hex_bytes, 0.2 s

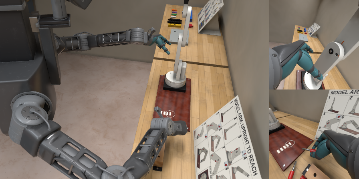R 216 905 834, -9 85 52, 99 0 17, 4, tips 15 33 124, 16 59 126, 7 44 66, -10 41 59. L 214 712 1273, 79 59 -13, -16 0 -99, 64, tips 15 7 124, 15 -100 125, 6 -43 74, -10 -40 66. Base. Camera 978, 2 63 78, 100 -3 0

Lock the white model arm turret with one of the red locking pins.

800800800800800800FFF80080080080080080080080080080080080080080080080080080055380080080080080080080080080080080080080080282B
